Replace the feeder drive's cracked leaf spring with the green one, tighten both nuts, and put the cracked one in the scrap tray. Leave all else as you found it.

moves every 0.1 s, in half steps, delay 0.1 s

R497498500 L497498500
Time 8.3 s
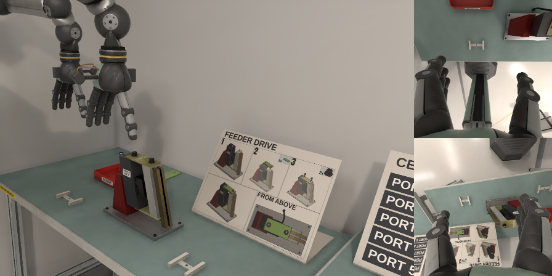C516 R447557465500600500429500571126t500425645i523574647m500574647r477574647e425469395 L396566545500600500571500429126t500576645i523426647m500426647r477426647e330485576

B503499500
B509496500
B519492500
B528488500
B537484500
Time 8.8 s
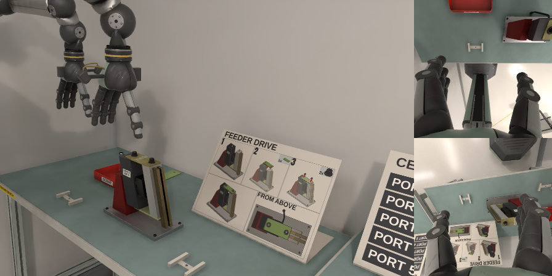C516 R452556467500600500429500571126t500425645i523574647m500574647r477574647e429469397 L400565547500600500571500429126t500576645i523426647m500426647r477426647e334485577

B543481500
B548480500
B551479500
B554477500
B553477500
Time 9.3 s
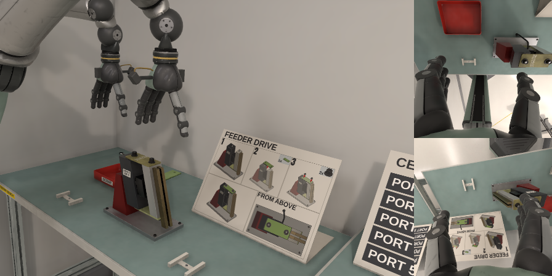C516 R478557478500600500429500571126t500425645i523574647m500574647r477574647e453469407 L427566557500600500571500429126t500576645i523426647m500426647r477426647e358485587

B552478500
B549480500
B542482500
B536485500
B529488500
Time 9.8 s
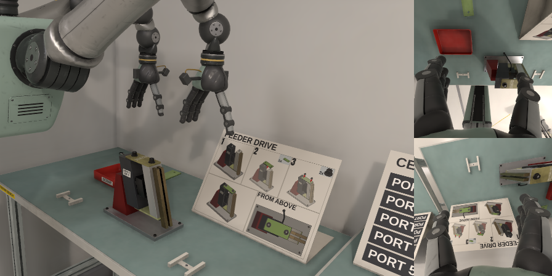C516 R505557489499600500429500571126t500425645i523574647m500574647r477574647e480469418 L454566568500600499571500429126t500576645i523426647m500426647r477426647e385485598

B520492500
B511495500
hold
hold
L494498498
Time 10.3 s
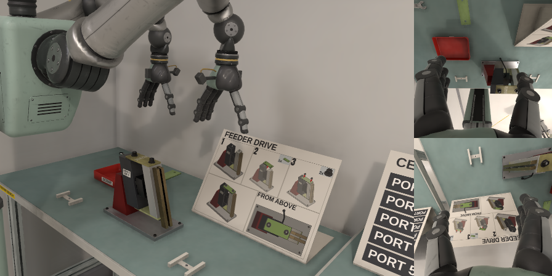C516 R512557492499600500429500571126t500425645i523574647m500574647r477574647e490469421 L461566571500600500571500429126t500576645i523426647m500426647r477426647e395485602

hold
hold
hold
hold
R494496498
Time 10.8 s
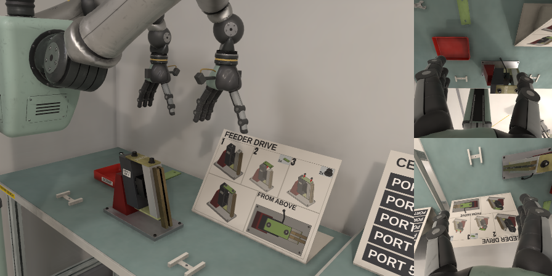C516 R512557492499600500429500571126t500425645i523574647m500574647r477574647e490469422 L461566571500600500571500429126t500576645i523426647m500426647r477426647e395485602

hold
hold
Li500498499r500498499
Li500491496r500491496
Li500483491r500483491
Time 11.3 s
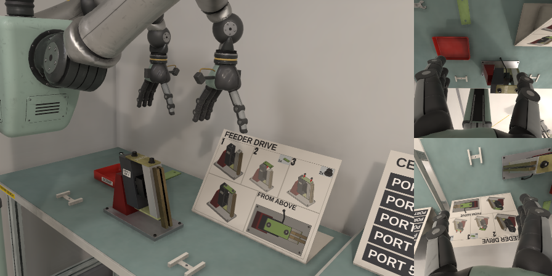C516 R512557492500600500429500571126t500425645i523574647m500574647r477574647e490469421 L460566571500600500571500429126t500576645i523425646m500426647r477425646e395485602

Li500481489r500481489
Li500480487r500480487
Li500485490r500485490
hold
hold
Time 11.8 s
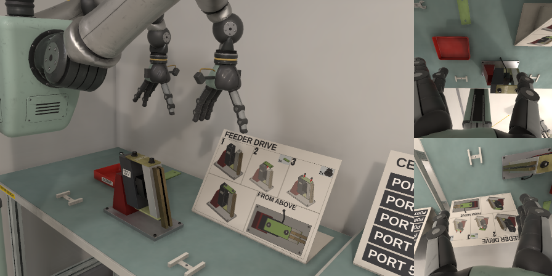C516 R512556492500600500429500571126t500425645i523574647m500574647r477574647e490469421 L460566571500600500571500429126t500576645i523399630m500426647r477399630e395485602

Li500499499r500499499
L495500504500498500500t500496500m500504500
L489500507500496500500t500493500m500507500e493494502
L484502518500490500500t500490500m500510500e484488505
L480504532500484500500t500489500m500510500e475484509
L473510548500478500500t500490500m500511500e466482514
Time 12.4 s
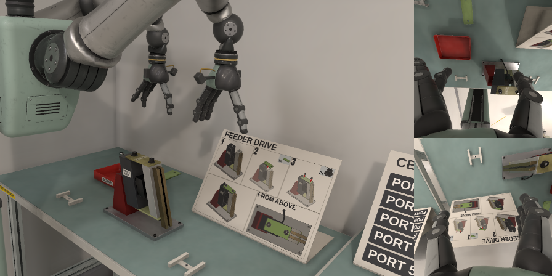C516 R512557492499600500429500571126t500425645i523574647m500574647r477574647e490469421 L459566574500600500574500433115t500568645i523399631m500435647r477399631e393484602

L466514560500470500500t500492500m500511500e457480517
L461518566500466500500t500494500m500511500e454480517
L462520572501466498500t500495500m500511500e455484518
L462522572501466498500t500494499m500511498
L460528568500466500500t500493499m500511494
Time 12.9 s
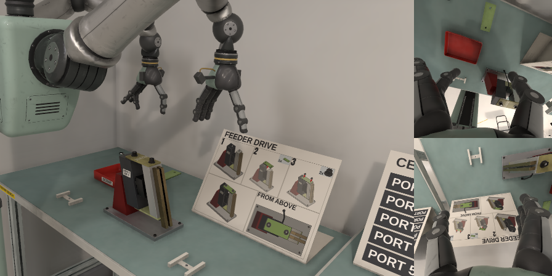C516 R512556492500600500429500571126t500425645i523574647m500574647r477574647e490469421 L450571591500600500590500457089t500557646i523399631m500451647r477399631e381479607

L460530565500466500500t500492499m500511489
L462530562500464500500t500491500m500511487
L462530562500464500500t500491497m500510489
L462530562500466500500t500491494m500510494e467520520
L461532563501466498500t500491491m500510498
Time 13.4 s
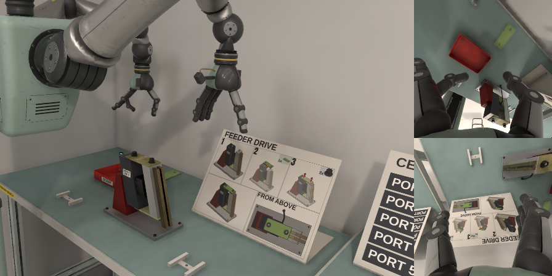C516 R512557492500600500429500571126t500425645i523574647m500574647r477574647e490469421 L440580608500600499599500489060t500546644i523399631m500469632r477399631e371485615

L463530560501466498500t500491488m500506499
L462532562500466500500t500490488m500505499
L467536563500466500500t500490492
L469540562500466500500t500492496m500502500
L472544559502466501500t500493499
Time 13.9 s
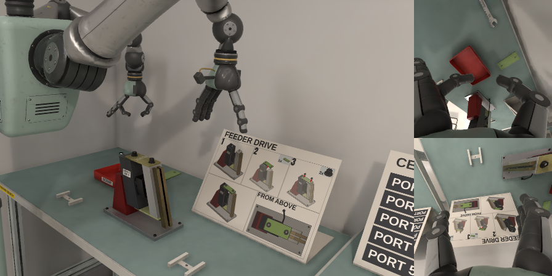C516 R511556492500600500429500571126t500425645i523574647m500574647r477574647e490469421 L431589626501600499598500522036t500531629i523399631m500477630r477399631e361492620

L472548559502466501500t500494500
L473552558501466498500t500494500i500499499m500502499r500499499
L473556558501466498500t500494499i500501501m500505498r500501501
L471560561501464498500t500499500i500498498m500500501r500498498
L471562561500464500500i500498498m500501500r500498498
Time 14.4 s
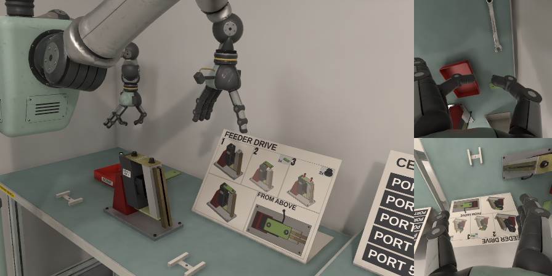C516 R511556492500600500429500571126t500425645i523574647m500574647r477574647e490469421 L424604642500600500586500552025t500523628i523400631m500480629r477400631e358502624

L470566558500466500500t500501501m500497501
L476562550503470500500i500497497m500498500r500497497
L482552539503474500500i500497497r500497497
L489536527501480498500
L494522518500488500500
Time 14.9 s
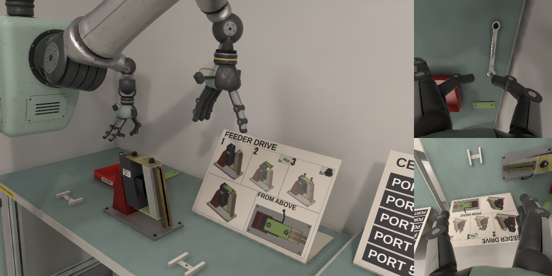C516 R511556492500600500429500571126t500425645i523574647m500574647r477574647e490469421 L418620656500600500567500574028t500524629i523400631m500478630r477400631e358513625

L497510510500494500500
hold
hold
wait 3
L497496498
hold
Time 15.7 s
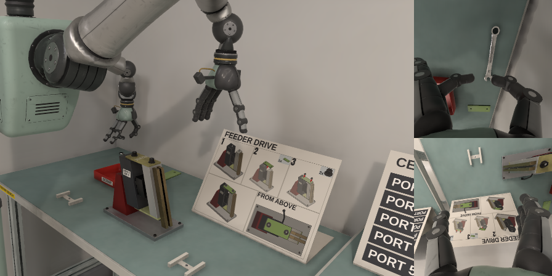C516 R511556492500600500429500571126t500425645i523574647m500574647r477574647e490469421 L417623658500600500564500577028t500524629i523400631m500478630r477400631e359516625

hold
hold
L500500497t500499500i500498498m500501500r500498498
L500502497t500497499i500499499m500504499r500499499
L500506497t500498500i500498498m500501500r500498498
L501508498m500502499
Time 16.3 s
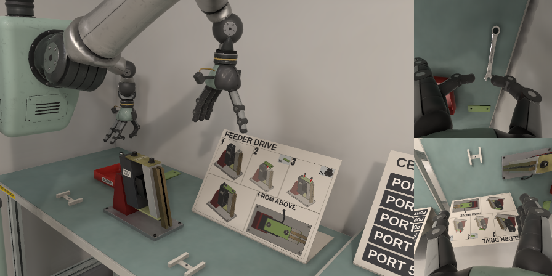C516 R511556492500600500429500571126t500425645i523574647m500574647r477574647e490469421 L417623658500600500564500577025t500522629i523400632m500480630r477400632e359516625

L503510500t500497499i500499499m500504498r500499499
L503510500t500501500i500497497m500501500r500497497
L503510500t500501500i500496496m500499501r500496496
L502508501t500501501i500496496r500496496
L502508501
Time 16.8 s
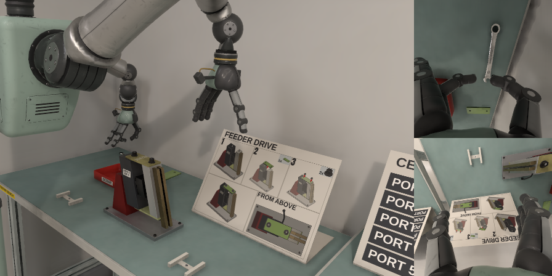C516 R511556492500600500429500571126t500425645i523574647m500574647r477574647e490469421 L418626658500600500564500577023t500522629i523401633m500481630r477401633e361518625

L503508500501502498500
L503508500
L503508500
L503510500
L500510500
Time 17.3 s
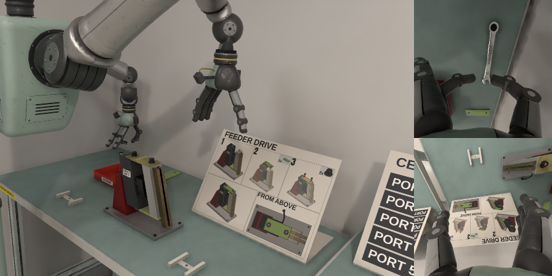C516 R511556492500600500429500571126t500425645i523574647m500574647r477574647e490469421 L420629658501600500565499576024t500522629i523402633m500480630r477402633e363519625

L500508500
L502508501
L502508501
L502508501
L502508501
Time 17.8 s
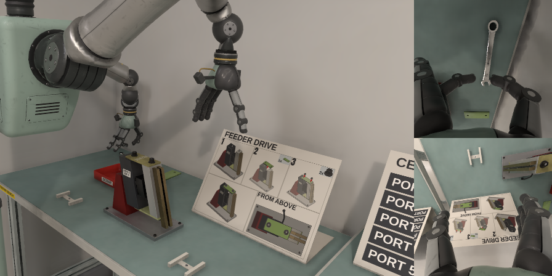C516 R511556492500600500429500571126t500425645i523574647m500574647r477574647e490469421 L420631659501600500565500576024t500522629i523402633m500480630r477402633e364521625

L500510500
L500510500
L502508501
L502508501
L500508500502502501500
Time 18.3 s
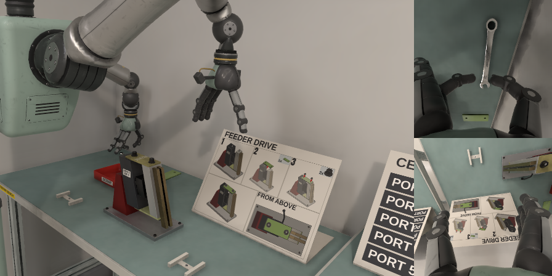C516 R511556492500600500429500571126t500425645i523574647m500574647r477574647e490469421 L421634659501600500565499576024t500522629i523402633m500480630r477402633e366524624

L500510500
L501510498500500500500
L501508498
L501508498
L501508498
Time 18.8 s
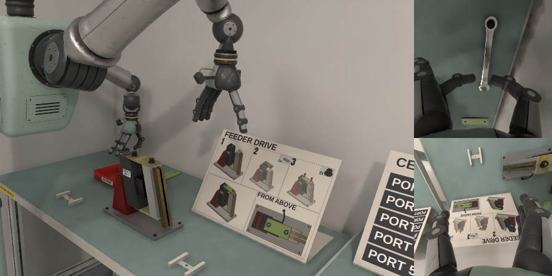C516 R511556492500600500429500571126t500425645i523574647m500574647r477574647e490469421 L422637660500600500565500576024t500522629i523402633m500480630r477402633e368526623

L501510498
L501510498
L500510500
L500508500
L500508500
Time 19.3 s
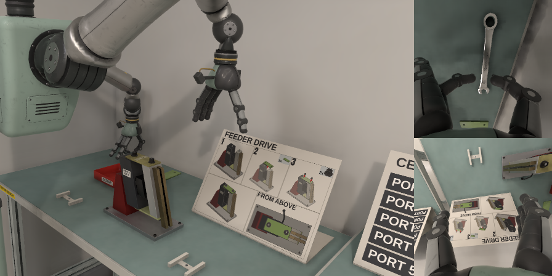C516 R511556492500600500429500571126t500425645i523574647m500574647r477574647e490469421 L422640660500600500565500576024t500522629i523402633m500480630r477402633e370528623

L500508500
L500508500
hold
hold
hold
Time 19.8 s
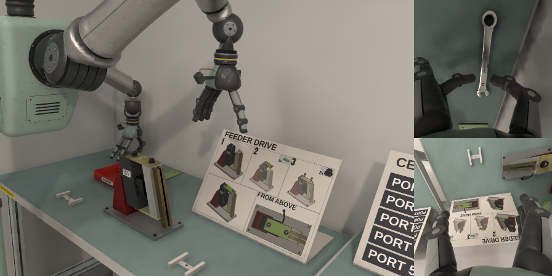C516 R511556492500600500429500571126t500425645i523574647m500574647r477574647e490469421 L423642660500600500565500576024t500522629i523402633m500480630r477402633e371530622

hold
L498500499
L498502499
L500504500500502500500
L499506502e505518496
L499508502
L496508502
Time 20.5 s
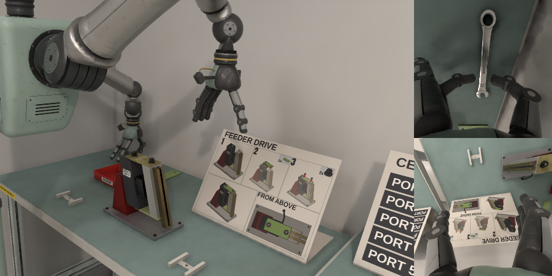C516 R511557492500600500429500571126t500425645i523574647m500574647r477574647e489470421 L423644660500600500566500575024t500522629i523402633m500480630r477402633e372531622

L498506503
L497508500
L500506500
L499504502
hold
